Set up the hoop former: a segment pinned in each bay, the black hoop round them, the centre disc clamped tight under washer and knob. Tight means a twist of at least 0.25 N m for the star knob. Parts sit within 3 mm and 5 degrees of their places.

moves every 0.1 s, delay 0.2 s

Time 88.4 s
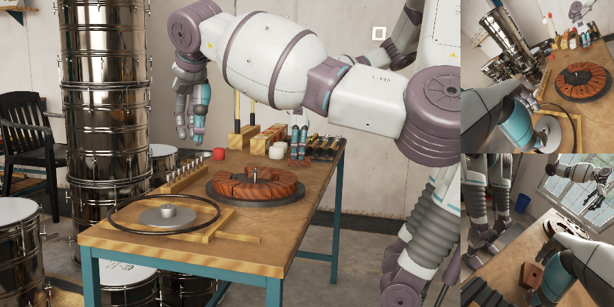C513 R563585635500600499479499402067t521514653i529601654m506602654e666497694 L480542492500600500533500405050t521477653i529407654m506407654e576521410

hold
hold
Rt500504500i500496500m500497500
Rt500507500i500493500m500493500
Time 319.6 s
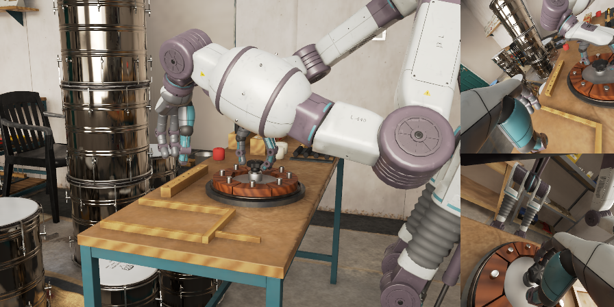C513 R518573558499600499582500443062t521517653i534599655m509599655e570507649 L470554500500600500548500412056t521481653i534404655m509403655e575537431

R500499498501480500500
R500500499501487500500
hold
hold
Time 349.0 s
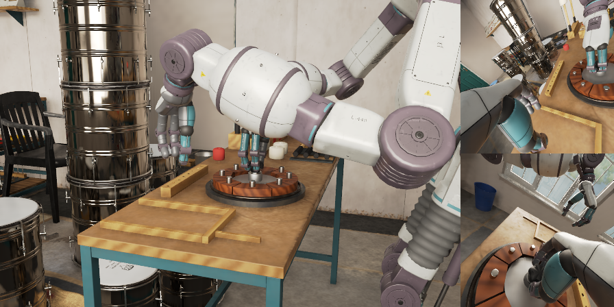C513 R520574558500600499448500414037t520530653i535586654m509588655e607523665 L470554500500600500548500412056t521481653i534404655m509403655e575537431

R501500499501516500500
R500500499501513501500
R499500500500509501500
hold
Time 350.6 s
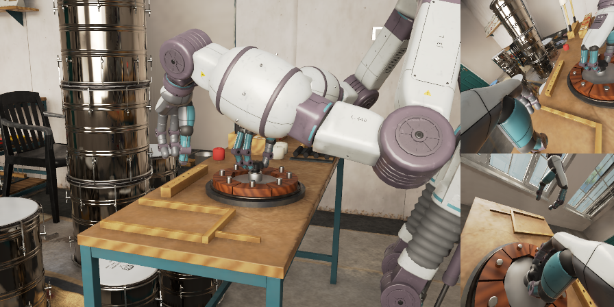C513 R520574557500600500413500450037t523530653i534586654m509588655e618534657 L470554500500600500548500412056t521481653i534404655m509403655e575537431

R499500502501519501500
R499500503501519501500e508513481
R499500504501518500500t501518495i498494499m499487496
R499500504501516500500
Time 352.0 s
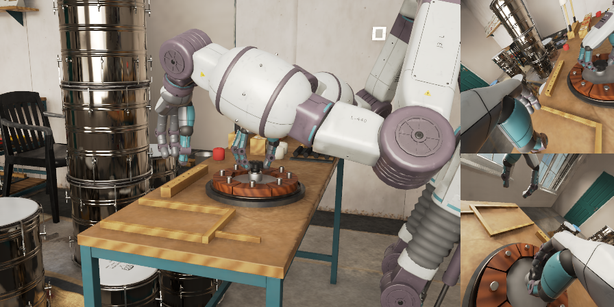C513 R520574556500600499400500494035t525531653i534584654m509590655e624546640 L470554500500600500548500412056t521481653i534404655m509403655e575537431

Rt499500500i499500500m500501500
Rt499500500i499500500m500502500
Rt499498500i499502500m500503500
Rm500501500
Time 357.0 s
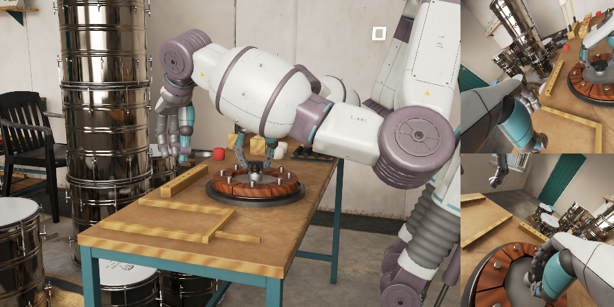C513 R520574557500600500406500535035t517531653i535584654m509588655e626552624 L470554500500600500548500412056t521481653i534404655m509403655e575537431

R500500502500508499500
R501500502501507499500t520539486
R501500502501506500500
R501500502500505500500
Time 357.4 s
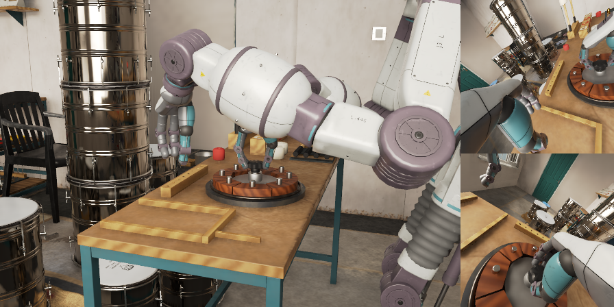C513 R520574557500600499410500543035t517531653i535585654m509589655e626553620 L470554500500600500548500412056t521481653i534404655m509403655e575537431

Rt521539486i495480494
hold
hold
Rt511521495i498490497m499489496
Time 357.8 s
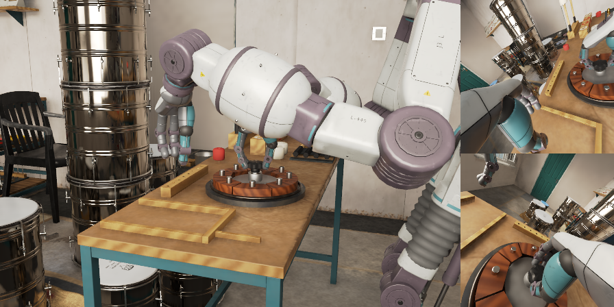C513 R520574557500600499410500544035t518531653i535585655m509588655e626554619 L470554500500600500548500412056t521481653i534404655m509403655e575537431

Rt498500500i501500500m500499500
Rt498500500m500501500
Rt499500500i499501500
R501500501t499500500i499501500m500501500
Rm500501500
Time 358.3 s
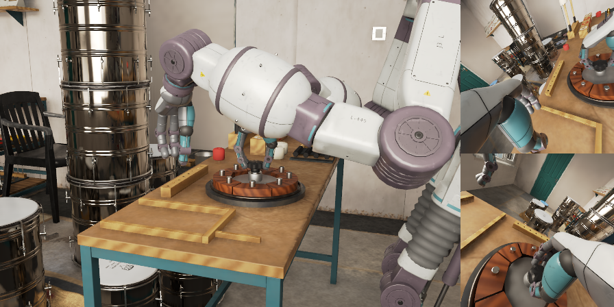C513 R520574557500600499411500545039t518528653i536586655m509590655e626554619 L470554500500600500548500412056t521481653i534404655m509403655e575537431

Rt499496499i499504500m500505500
Rt502491499i499508499m500507499
Rt503489499i498512499m500510499
Rt503491500i499509500m500508500
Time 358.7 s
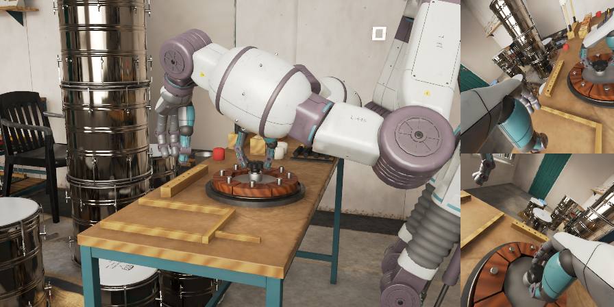C513 R520574557500600499412500547043t518527653i535589655m509592655e626554618 L470554500500600500548500412056t521481653i534404655m509403655e575537431

Rt502496500i499504500m500504500
hold
Rm500498500
hold
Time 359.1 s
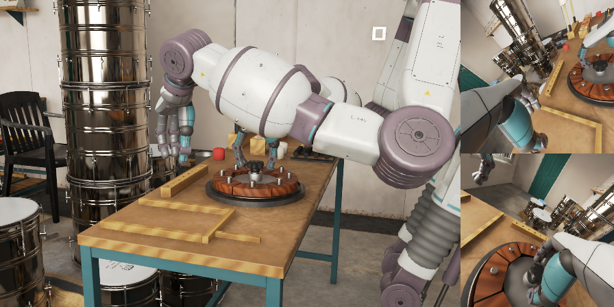C513 R520574557500600500412500547064t521517653i533600654m509602654e626554618 L470554500500600500548500412056t521481653i534404655m509403655e575537431

hold
R500494500
R500486500e492498501
R500477500e488497501
R501471503501499500500
R505467512500495500500
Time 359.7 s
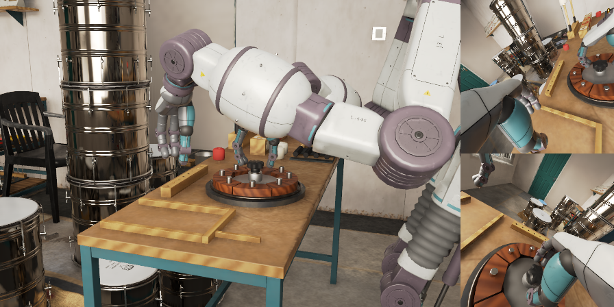C513 R520571557500600499412500547063t521516653i533599654m509600654e625554618 L470554500500600500548500412056t521481653i534404655m509403655e575537431

R510468522500490499500
R515477532500486499500e510489542
R517486537500484500500e519485552
R518493541500484500500e527482556
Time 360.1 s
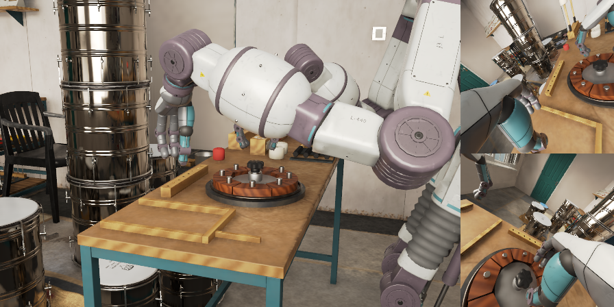C513 R522559561500600500409500541063t521516653i533599654m509600654e623552624 L470554500500600500548500412056t521481653i534404655m509403655e575537431

R518496541500484500500
R518498541499484499500
R518499541499485499500
R518500542499486500500
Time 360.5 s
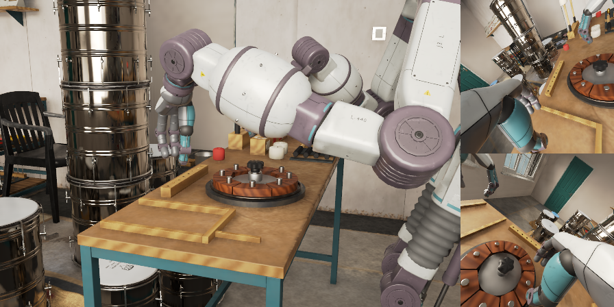C513 R528554575499600500402499522063t521516653i533599654m509600654e633545645 L470554500500600500548500412056t521481653i534404655m509403655e575537431

R519501542499486500500e537463552
R518500541500486500500e535458551
R517500541500487500500
R515500537499489500500
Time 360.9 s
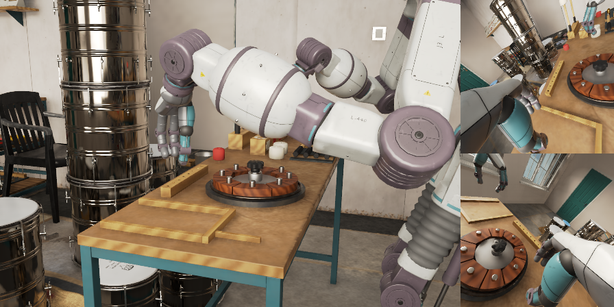C513 R537554594500600500400500498063t521516653i533599654m509600654e648532667 L470554500500600500548500412056t521481653i534404655m509403655e575537431

R514501532499491499500
R510501525499493499500
R506501518499495500500
R503501509500497500500
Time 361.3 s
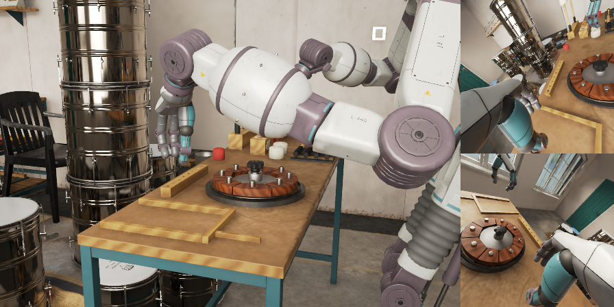C513 R543554609500600500402500481063t521516653i533599654m509600654e660516683 L470554500500600500548500412056t521481653i534404655m509403655e575537431

R501500503
hold
R500500500
hold
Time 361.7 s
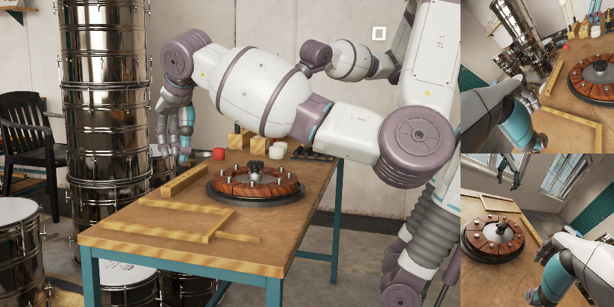C513 R545554614500600500403500476063t521516653i533599654m509600654e664510687 L470554500500600500548500412056t521481653i534404655m509403655e575537431

hold
hold
hold
hold
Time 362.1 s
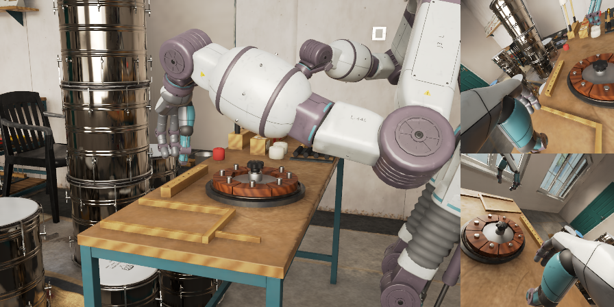C513 R545554614500600500403500476063t521516653i533599654m509600654e664510687 L470554500500600500548500412056t521481653i534404655m509403655e575537431

hold
hold
hold
hold
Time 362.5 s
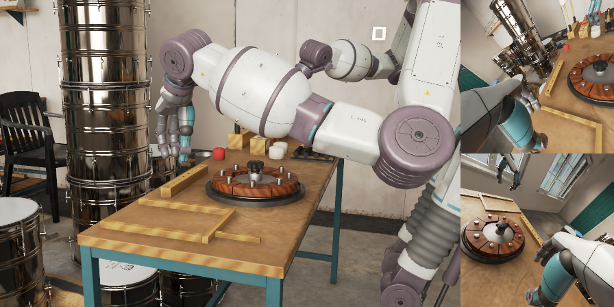C513 R545554614500600500403500476063t521516653i533599654m509600654e664510687 L470554500500600500548500412056t521481653i534404655m509403655e575537431

done
